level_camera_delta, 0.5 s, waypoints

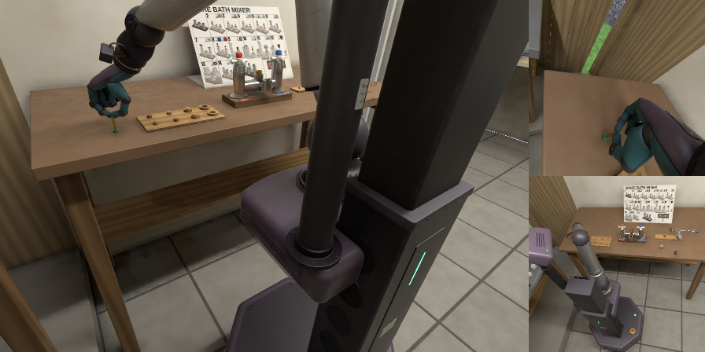R -357 276 673, 0 100 0, -98 0 18, 0, tips 17 37 106, 19 53 108, 7 44 68, -10 41 60, -21 40 54. Base. Camera 1151, 3 53 85, 100 -5 0

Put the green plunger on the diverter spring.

R501491500t500502499i501498499m500500500r500500501l500500501
